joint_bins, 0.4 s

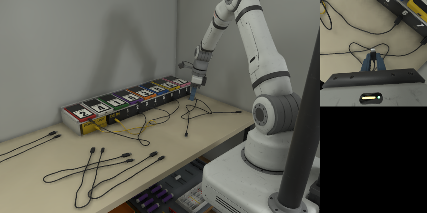R joints 25 37 103 16 37 -78, 577 -200 75, 14 12 -98, 64 -76 0, 15. Torso joints 544. Base. Camera -250 708 600, 69 -58 -43, -65 -76 0

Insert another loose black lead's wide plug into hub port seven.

131 146 99 118 128 191 0 128 128 128 128
